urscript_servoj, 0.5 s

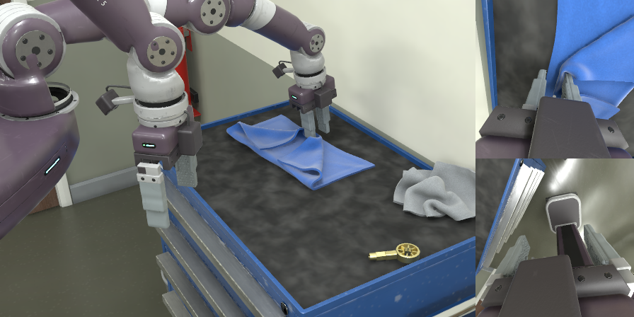R joints -42 29 3 112 0 36 42, 344 64 225, 0 0 -100, 0 -100 0, 94. L joints 52 86 1 37 0 48 -90, 426 660 35, 8 11 -99, -61 -78 -14, 30. Torso joints 930. Camera 685 -619 708, -29 82 -49, 95 30 -6
servoj([-0.7249, 0.5122, 0.0439, 1.9591, 0.0006, 0.6265, 0.7244]) # right
rq_move(0) # right
servoj([0.9102, 1.4965, 0.0136, 0.6494, -0.0024, 0.8426, -1.5731]) # left
rq_move(175) # left
set_torso([0.930])

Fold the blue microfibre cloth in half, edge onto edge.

servoj([-0.7243, 0.5106, 0.0444, 1.9614, 0.0009, 0.6249, 0.7236]) # right
servoj([0.9075, 1.3548, 0.0748, 0.7820, 0.0066, 0.7927, -1.6285]) # left
rq_move(156) # left
